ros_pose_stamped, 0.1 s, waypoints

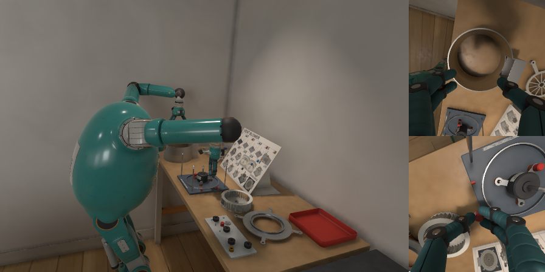R 409 -120 112, 2 4 -100, 30 95 5, 5, tips 0 -11 145, 12 10 146, -12 12 146. L 379 419 217, 0 1 -100, 98 21 1, 68, tips 0 43 145, 12 -42 147, -12 -42 147. Base. Camera -115 -1180 615, 39 89 -25, 92 -38 8
right_pose: {position: {x: 0.4093, y: -0.1197, z: 0.1121}, orientation: {x: 0.150, y: 0.988, z: 0.023, w: 0.008}}
right_gripper: {position: 0.0046}
right_thumb: {thumb_x: 0.0000, thumb_y: -0.0107, thumb_z: 0.1450}
right_index: {index_x: 0.0115, index_y: 0.0100, index_z: 0.1464}
right_middle: {middle_x: -0.0115, middle_y: 0.0120, middle_z: 0.1462}
left_pose: {position: {x: 0.3788, y: 0.4186, z: 0.2166}, orientation: {x: -0.630, y: -0.777, z: -0.005, w: 0.002}}
left_gripper: {position: 0.0676}
left_thumb: {thumb_x: 0.0000, thumb_y: 0.0429, thumb_z: 0.1452}
left_index: {index_x: 0.0115, index_y: -0.0418, index_z: 0.1466}
left_middle: {middle_x: -0.0115, middle_y: -0.0418, middle_z: 0.1466}
base: {forward: 0.0000, left: 0.0000, turn_left: 0.000}

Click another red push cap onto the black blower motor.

right_pose: {position: {x: 0.4336, y: -0.0656, z: 0.1092}, orientation: {x: 0.164, y: 0.986, z: 0.027, w: 0.011}}
right_gripper: {position: 0.0000}
right_thumb: {thumb_x: 0.0000, thumb_y: -0.0005, thumb_z: 0.1407}
right_index: {index_x: 0.0115, index_y: 0.0025, index_z: 0.1432}
right_middle: {middle_x: -0.0115, middle_y: 0.0037, middle_z: 0.1428}
left_pose: {position: {x: 0.3786, y: 0.4186, z: 0.2169}, orientation: {x: -0.630, y: -0.777, z: -0.005, w: 0.001}}
left_gripper: {position: 0.0685}
left_thumb: {thumb_x: 0.0000, thumb_y: 0.0434, thumb_z: 0.1452}
left_index: {index_x: 0.0115, index_y: -0.0419, index_z: 0.1466}
left_middle: {middle_x: -0.0115, middle_y: -0.0427, middle_z: 0.1465}
base: {forward: 0.0004, left: 0.0002, turn_left: 0.000}
